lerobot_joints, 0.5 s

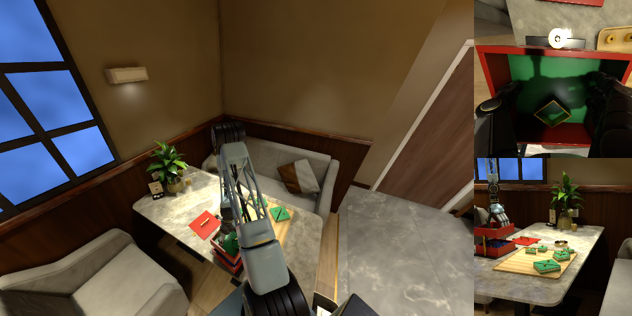R joints 19 52 0 126 10 2 45, 513 -155 176, 1 1 -100, 27 -96 0, 130, tips 0 -72 179, 30 82 179, 0 82 179, -30 82 179. Torso joints 750. Base. Camera 12 150 1172, 67 -50 -55, -60 -80 0
{"j1.pos": 19.4, "j2.pos": 52.2, "j3.pos": 0.2, "j4.pos": 126.1, "j5.pos": 10.2, "j6.pos": 1.6, "j7.pos": 44.7, "grip.pos": 85, "thumb_x.pos": 0.0, "thumb_y.pos": -71.6, "thumb_z.pos": 178.9, "index_x.pos": 30.3, "index_y.pos": 81.7, "index_z.pos": 178.8, "middle_x.pos": 0.0, "middle_y.pos": 81.7, "middle_z.pos": 178.9, "ring_x.pos": -30.3, "ring_y.pos": 81.7, "ring_z.pos": 178.9, "t1.pos": 750.4, "forward.pos": 0.0, "left.pos": 0.0, "turn_left.pos": 0.0}

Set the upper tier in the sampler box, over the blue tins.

{"j1.pos": 19.3, "j2.pos": 52.3, "j3.pos": 0.1, "j4.pos": 126.1, "j5.pos": 10.2, "j6.pos": 1.6, "j7.pos": 44.6, "grip.pos": 100, "thumb_x.pos": 0.0, "thumb_y.pos": -115.8, "thumb_z.pos": 159.4, "index_x.pos": 30.3, "index_y.pos": 109.0, "index_z.pos": 165.8, "middle_x.pos": 0.0, "middle_y.pos": 108.2, "middle_z.pos": 166.4, "ring_x.pos": -30.3, "ring_y.pos": 108.1, "ring_z.pos": 166.4, "t1.pos": 750.5, "forward.pos": 0.0, "left.pos": 0.0, "turn_left.pos": 0.0}
